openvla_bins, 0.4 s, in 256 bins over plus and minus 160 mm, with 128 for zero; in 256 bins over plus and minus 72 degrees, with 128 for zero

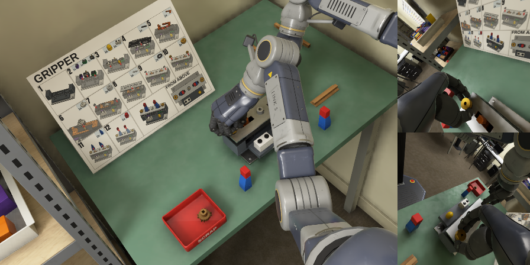R 221 -115 1087, 16 59 79, -54 72 -43, 23, tips 15 27 124, 24 64 126, 6 66 125, -10 40 66, -21 39 60. L 78 -15 1040, 16 59 80, 95 -30 3, 22, tips 15 -26 124, 24 -63 126, 6 -65 125, -10 -40 66, -21 -39 60. Base. Camera 940, -16 -59 -79

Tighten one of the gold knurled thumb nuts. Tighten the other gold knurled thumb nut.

128 128 128 128 128 128 14 129 134 127 127 126 128 128 123 127 128 128 126 128 128 126 128 128 127 128 128 128 15 129 122 127 128 131 127 128 130 127 128 128 128 128 128 127 128 128 128
